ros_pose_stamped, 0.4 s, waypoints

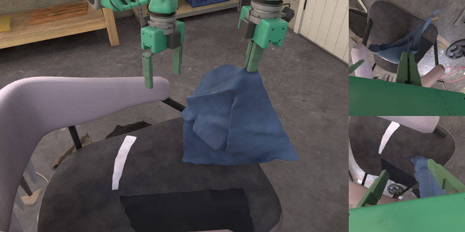R 383 -30 729, 10 -9 -99, -70 70 -13, 100. L 469 177 775, 4 -13 -99, 97 26 0, 2. Base. Camera 1064 -16 1171, -76 1 -65, 6 100 -7
right_pose: {position: {x: 0.3826, y: -0.0304, z: 0.7292}, orientation: {x: -0.384, y: 0.921, z: -0.062, w: 0.027}}
right_gripper: {position: 0.1000}
left_pose: {position: {x: 0.4689, y: 0.1773, z: 0.7754}, orientation: {x: 0.608, y: 0.791, z: -0.042, w: 0.054}}
left_gripper: {position: 0.0019}
base: {forward: 0.0000, left: 0.0000, turn_left: 0.000}

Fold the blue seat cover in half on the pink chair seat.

right_pose: {position: {x: 0.3647, y: 0.0252, z: 0.6923}, orientation: {x: -0.384, y: 0.920, z: -0.068, w: 0.027}}
left_pose: {position: {x: 0.4687, y: 0.1779, z: 0.7755}, orientation: {x: 0.608, y: 0.791, z: -0.042, w: 0.054}}
left_gripper: {position: 0.0000}
base: {forward: -0.0002, left: 0.0001, turn_left: 0.000}
